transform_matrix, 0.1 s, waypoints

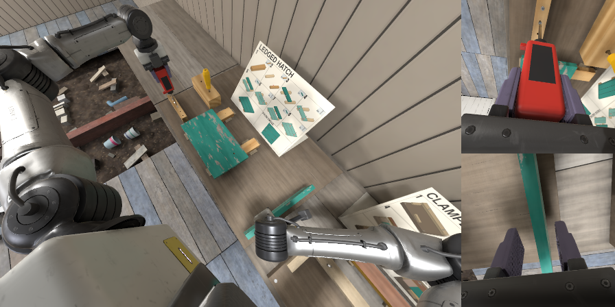R 278 -75 151, 29 -8 -96, -26 -96 0, 42. L 417 590 259, -3 -14 -99, 96 -27 0, 42. Base. Head 41 68. Camera 203 38 712, 28 25 -93, 66 -75 0
right matrix: 0.921 -0.264 0.286 0.278 -0.253 -0.964 -0.075 -0.075 0.295 -0.003 -0.955 0.151; gripper: 0.042
left matrix: 0.268 0.963 -0.035 0.417 0.953 -0.271 -0.135 0.590 -0.140 0.003 -0.990 0.259; gripper: 0.042
base: 0.000 0.000 0.000
head: 0.719 1.183

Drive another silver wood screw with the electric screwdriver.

left matrix: 0.261 0.965 -0.033 0.417 0.955 -0.263 -0.134 0.590 -0.138 0.004 -0.990 0.248; gripper: 0.031
head: 0.713 1.184
